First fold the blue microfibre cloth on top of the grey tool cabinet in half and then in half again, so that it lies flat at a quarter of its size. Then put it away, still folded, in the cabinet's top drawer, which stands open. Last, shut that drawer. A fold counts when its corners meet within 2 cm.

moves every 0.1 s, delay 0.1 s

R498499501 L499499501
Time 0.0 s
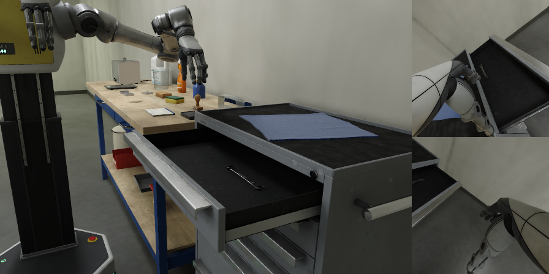C516 R394501475500600500545500411104t509490633i525612635m507613635r489613631e316439443 L486529535500600500455500589104t509510633i525388635m506387635r489387631e456506639

R492499498 L507500501500498500500t500499500r500503500
R482499493 L519501501500494500500t500491502i500505501m500503500r500506500
R472499488 L532502501500490500500t500498500i500502500m500502500r500501500
R466499485 L540503501500488499500t500497500i500504500m500505500r500502500
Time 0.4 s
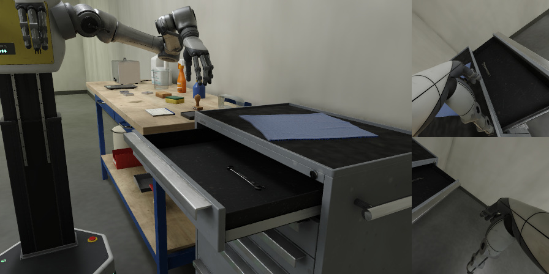C516 R390501473500600500545500411104t509490633i525612635m507613635r489613631e313439442 L492529535499600500450500587100t509506634i525391636m506389635r489391631e457505639

R462499483 L545504501500486499500t500498500i500504500m500505500r500505500
R460500482 L549504501500485499500t501496500i500506500m500505500r500505500
R459500482 L551504502500485499500t501493500i500507500m500507500r500507500
R459499482 L551505502500484499500t501491500r500505500
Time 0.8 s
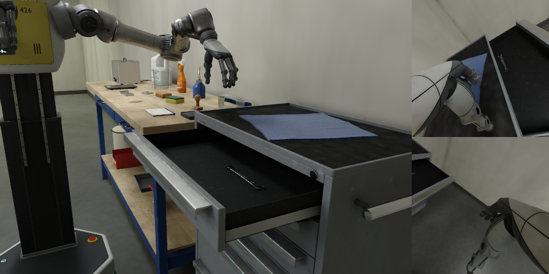C516 R372501464500600500545500411104t509490633i525612635m507613635r489613631e290440436 L515532536499600500431499573089t510501634i525397635m506395635r489396631e462504632

R459499482 L551505502500484498500t502490500i500506500m500507500r500508500
R459499482 L551504502500485498500t501496500i500505500m500505500r500505500
R458499482 L551504502500485498500t501496500i500508500m500507500r500507500
R459499482 L551504502500484498500t501496500i500505500m500509500r500505500
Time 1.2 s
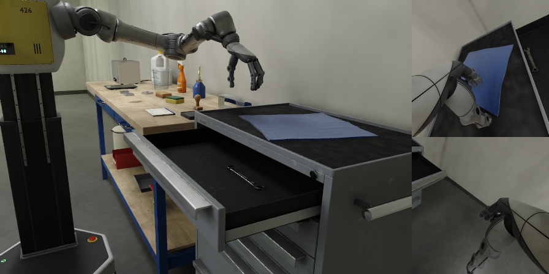C516 R358501456500600500545500411104t509490633i525612635m507613635r489613631e273441435 L534534537498600500418499558074t511493634i525403635m506402635r489403631e466503625

R460500482 L550504502500485498500t501493500i500507500m500511500r500508500
R460500482 L549504501499485498500t502491500i500505500m500511500r500509500
R464499484 L544503501500486498500t502490500i500508500m500506500r500510500
R468499486 L538503501500488498500t501497500i500505500m500505500r500505500
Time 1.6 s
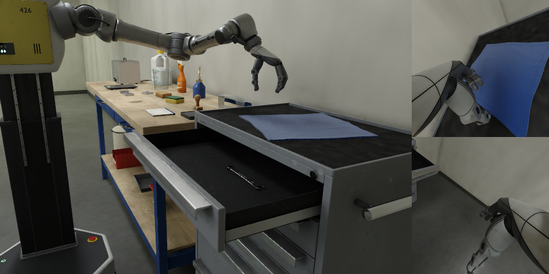C516 R341501448500600500545500411104t509490633i525612635m507613635r489613631e250443439 L556537538498600500408499538056t513485634i525411635m506415635r489412631e471503612

R474499489 L531502501500491498500t500497500i500505500m500505500r500505500
R479499491 L526502501500492498500t500497500i500505500m500505500r500505500
R485499495 L517500501i500505500
R492500498 L506499500500498498500t501496500i500504500
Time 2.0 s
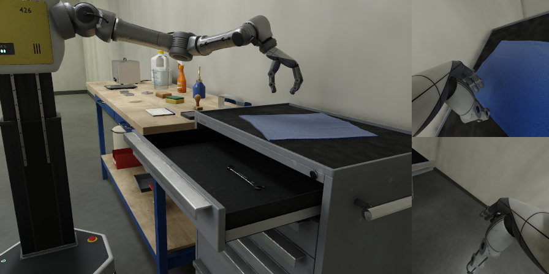C516 R331501443500600500545500411104t509490633i525612635m507613635r489613631e234445446 L570538538499600500403499526044t514480634i525419635m506421635r489420631e475502597

Lt500493499i500504499m500503499
L498499501t501483496i499509498m500506498
R499499501 Lt500501500i501500500m501500500
L498498500500500500500t499504501i500498501m500498501
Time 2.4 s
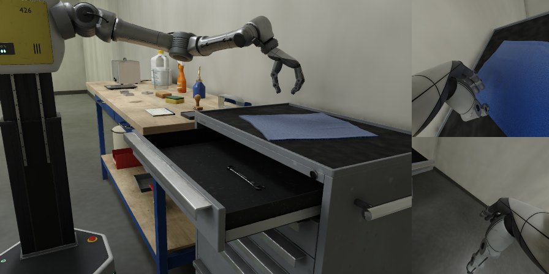C516 R331501443500600500545500411104t509490633i525612635m507613635r489613631e233445446 L570538538500600500403500525027t516468632i524426634m506425634r489421631e475502598

L498498500
R498499501
R497499501
hold
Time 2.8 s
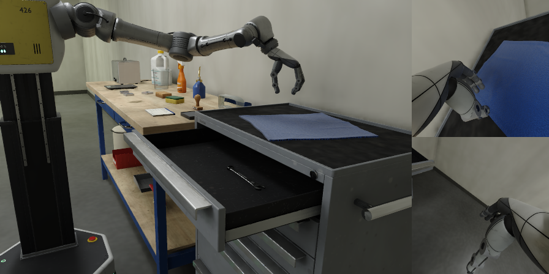C516 R330501443500600500545500411104t509490633i525612635m507613635r489613631e233445446 L570538538500600500403500525039t514477634i525421635m506422635r489421631e475502597

hold
hold
L499508501
L500519501
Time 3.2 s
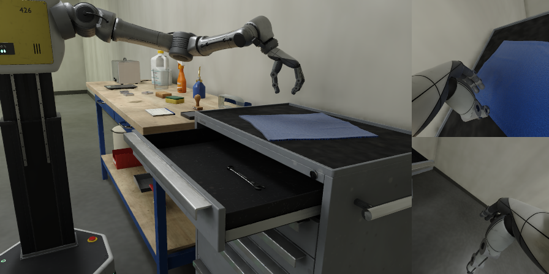C516 R330501443500600500545500411104t509490633i525612635m507613635r489613631e233445447 L570540538500600500403500525039t514477634i525421635m506422635r489421631e475503597

L500527501
L499529500
L498529501
L498525501
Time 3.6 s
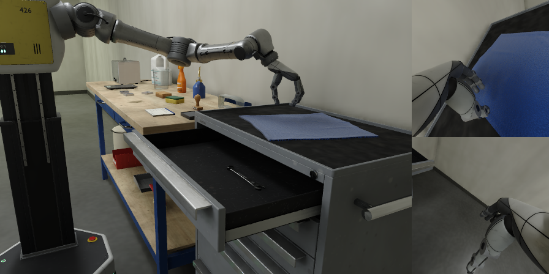C516 R330501443500600500545500411104t509490633i525612635m507613635r489613631e233445447 L571551538500600500403500525039t514477634i525421635m506422635r489421631e474507596

L498520501
L498515501
L498508500
hold
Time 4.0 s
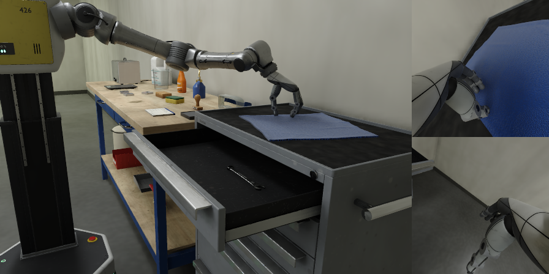C516 R330501443500600500545500411104t509490633i525612635m507613635r489613631e233445447 L571559538500600500403500525039t514477634i524421635m506422635r489421631e472512595

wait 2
L499500501t500501500i501500500
hold
L499501500
Lm500499500
Li500499500
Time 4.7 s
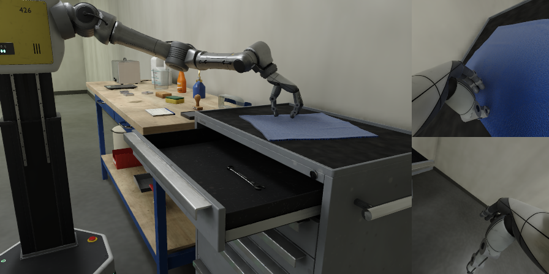C516 R330501443500600500545500411104t509490633i525612635m507613635r489613631e233445447 L571559538500600500403500525039t514477634i525422635m506422635r489421631e472512594

L498501501
hold
hold
L498501501500499500500
L493501505500497500500m501499501
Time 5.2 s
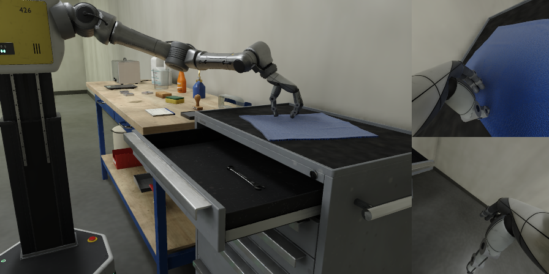C516 R330501443500600500545500411104t509490633i525612635m507613635r489613631e233445447 L571560538500600500403500525040t514477634i525422635m506422635r489421631e472512595

L487501510501496500500
L481502515501494501500
L477502518500492501500
R499499501 L474502520500492501500m499500500
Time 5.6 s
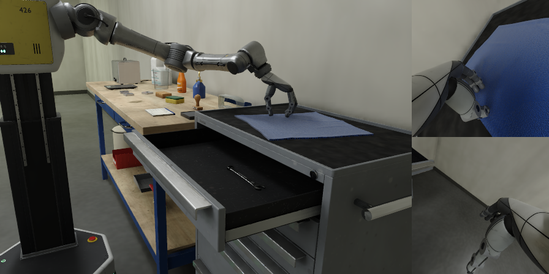C516 R330501443500600500545500411104t509490633i525612635m507613635r489613631e233445447 L564560543501600500401501516040t514477634i525421635m507421636r489421631e469515604

L473502520500492501500
L472502521500492501500
L472502521501492501500i499501500
L473502521501492501500
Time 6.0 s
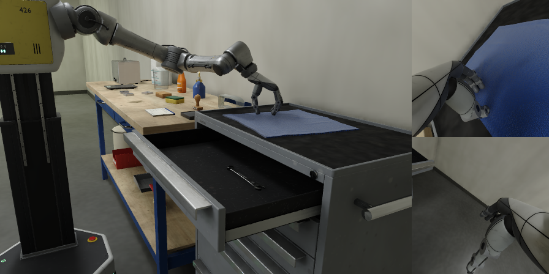C516 R330501443500600500545500411104t509490633i525612635m507613635r489613631e233445446 L554560550501600500400501506040t514476634i525421635m506421635r489421631e465517613

L474502520500493501500m500501500
L476502519500494501500t500502501
L478502517501495501500
L482502513501496502500
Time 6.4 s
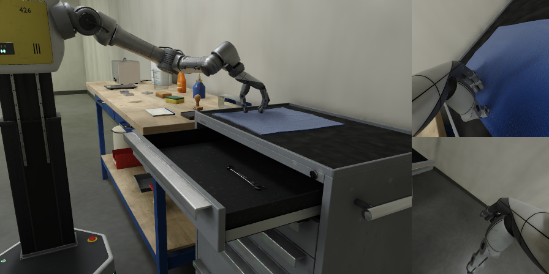C516 R330501443500600500545500411104t509490633i525612635m507613635r489613631e233445446 L544559558501600500400501496039t514476634i524421635m506421635r489421631e460519623

L486502510500497501500t499503500
L491502506
Li501501500
L498502502
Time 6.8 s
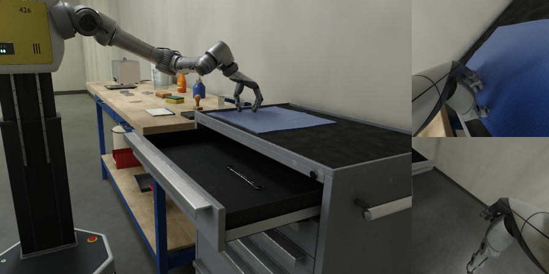C516 R330501443500600500545500411104t509490633i525612635m507613635r489613631e233445446 L540560561501600500400501493040t514477634i525421635m507422635r489421631e457520628

hold
L499497500
L499487500
L496477500
L484472496t500499500
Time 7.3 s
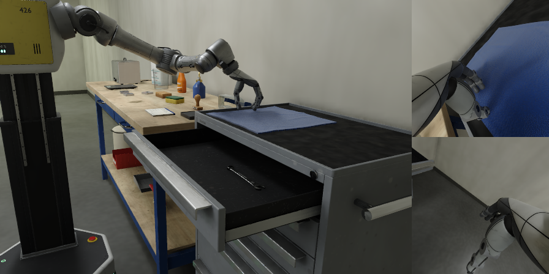C516 R331501443500600500545500411104t509490633i525612635m507613635r489613631e233445446 L540556561500600500400500493041t514479634i525422635m507422635r489421631e457519628

L471473490i500499500
L461480486501499501500
L456488484t500499500e500501499
L459493485
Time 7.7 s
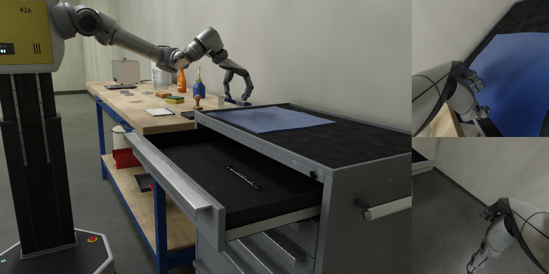C516 R330501443500600500545500411104t509490633i525612635m507613635r489613631e233445447 L527547556500600500400500492040t514478634i525421635m506422635r489421631e458517629

L464494487
L471495490
L477496492
L486497495
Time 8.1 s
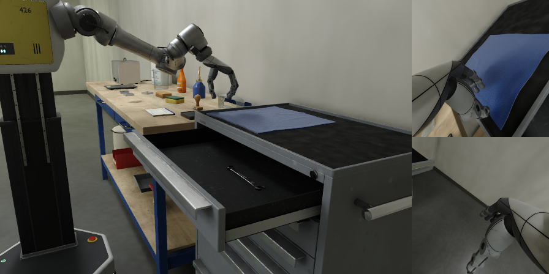C516 R330501443500600500545500411104t509490633i525612635m507613635r489613631e233445446 L514545550500600501400500492040t514477634i525421635m506422635r489421631e457519629

L494498499
hold
hold
hold
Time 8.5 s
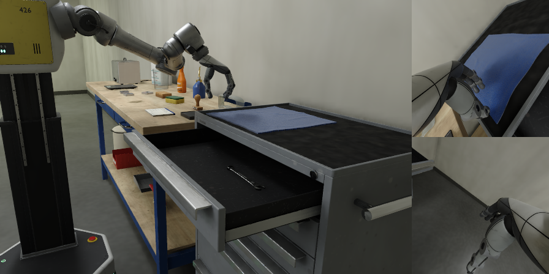C516 R330501443500600500545500411104t509490633i525612635m507613635r489613631e233445446 L511545549500600501400500492040t514477634i525421635m506422635r489421631e457520628

hold
L498498500
L497498500
hold
hold
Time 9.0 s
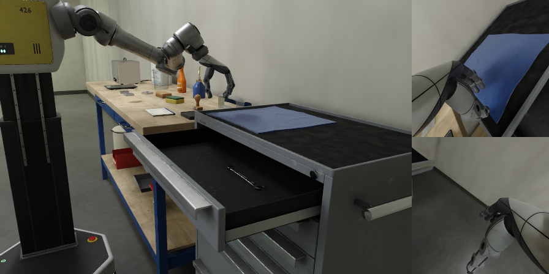C516 R330501443500600500545500411104t509490633i525612635m507613635r489613631e233445446 L511544549499600501400500492040t514477634i525421635m506422635r489421631e457520628

hold
L499509500
L500520500499500500500
L500526499e494510502
L499527500e494509501
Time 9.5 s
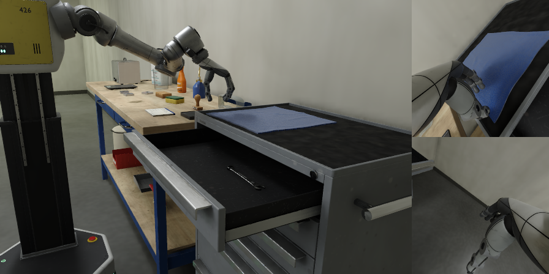C516 R330501443500600500545500411104t509490633i525612635m507613635r489613631e233445446 L511549549499600500400499492040t514477634i525421635m506422635r489421631e456522628

L499523500e494509500
L499518500e495508500
L499510501
hold
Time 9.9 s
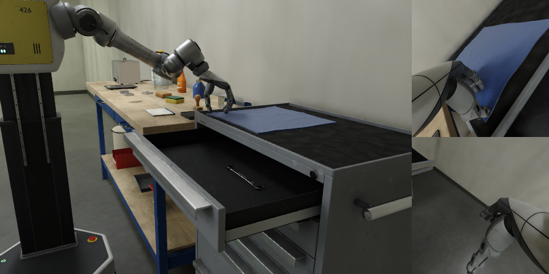C516 R330501443500600500545500411104t509490633i525612635m507613635r489613631e233445446 L512559549499600500400499492040t514477634i525421635m506422635r489421631e454525628

L498502501
Li499500500m500499500
hold
L499501501
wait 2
Lt500498500i500501501m500501501r500502500
Lt501495500i500504500m500504500r500505500
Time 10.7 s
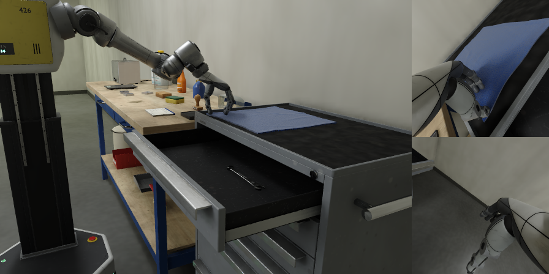C516 R330501443500600500545500411104t509490633i525612635m507613635r489613631e233445446 L511560549500600500400500492040t514477634i525421635m506421635r489421631e453525629

Li500505500
Lt501495500i500506500m500505500r500505500
Lt501496500i500505500m500504500r500505500
Lt501496500i500505500m500504500r500505500
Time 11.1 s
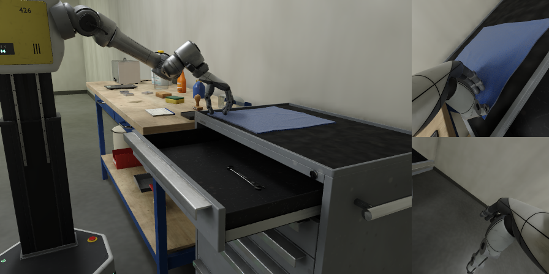C516 R330501443500600500545500411104t509490633i525612635m507613635r489613631e233445446 L512559549500600500400500492031t515472634i525426636m506426635r489427631e453525629

Lt501496500i500506500m500505500r500505500
Lt501496500i500506500r500505500
Lt501496500i500506500m500504500r500505500
Lt501495500i500507499m500504500r500505500
